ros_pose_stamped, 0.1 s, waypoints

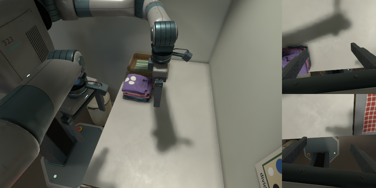R 381 -149 272, 0 0 -100, -21 -98 0, 127. L 599 45 272, 0 0 -100, 4 -100 0, 126. Base. Camera 622 -425 772, -14 66 -74, 98 19 -1
right_pose: {position: {x: 0.3815, y: -0.1486, z: 0.2724}, orientation: {x: -0.994, y: 0.107, z: -0.001, w: 0.002}}
right_gripper: {position: 0.1267}
left_pose: {position: {x: 0.5993, y: 0.0448, z: 0.2723}, orientation: {x: 1.000, y: 0.022, z: 0.001, w: 0.000}}
left_gripper: {position: 0.1258}
base: {forward: 0.0000, left: 0.0000, turn_left: 0.000}

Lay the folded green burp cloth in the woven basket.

right_pose: {position: {x: 0.3817, y: -0.1472, z: 0.2725}, orientation: {x: -0.994, y: 0.110, z: -0.001, w: 0.003}}
left_pose: {position: {x: 0.5997, y: 0.0464, z: 0.2721}, orientation: {x: 1.000, y: 0.023, z: 0.001, w: 0.002}}
